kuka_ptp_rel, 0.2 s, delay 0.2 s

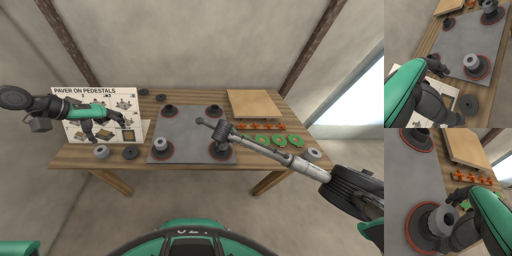R joints 42 37 -64 108 13 -98 94, 466 -149 73, 0 0 -100, 80 -60 0, 77, tips 15 1 125, 24 93 126, 6 93 126, -10 40 66, -21 39 59. L joints 94 94 -95 123 100 -50 -21, 401 298 232, 0 0 -100, -71 70 0, 84, tips 15 2 124, 23 -96 126, 6 -96 125, -10 -40 66, -21 -39 59. Torso joints 310. Base. Head 0 45. Camera 108 0 586, 66 0 -75, 0 -100 0

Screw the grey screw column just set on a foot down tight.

R: PTP_REL {A1 0.68, A2 4.99, A3 -0.81, A4 1.68, A5 3.96, A6 11.01, A7 -10.80}
R: GRIP(76.8)
L: GRIP(84.0)
